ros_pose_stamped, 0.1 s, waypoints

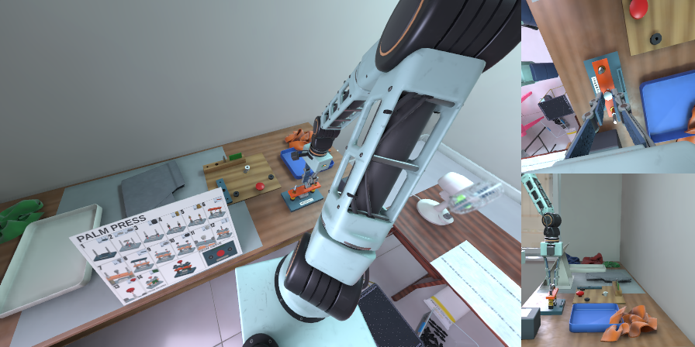R 387 -171 133, 0 0 -100, 98 19 0, 18. Base. Camera -6 119 736, 62 -13 -78, -21 -98 0
pose: {position: {x: 0.3872, y: -0.1710, z: 0.1330}, orientation: {x: 0.638, y: 0.770, z: 0.001, w: 0.000}}
gripper: {position: 0.0181}
base: {forward: 0.0000, left: 0.0000, turn_left: 0.000}

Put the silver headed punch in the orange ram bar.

pose: {position: {x: 0.3871, y: -0.1710, z: 0.1323}, orientation: {x: 0.641, y: 0.767, z: -0.001, w: -0.003}}
gripper: {position: 0.0001}
base: {forward: 0.0005, left: 0.0000, turn_left: 0.000}
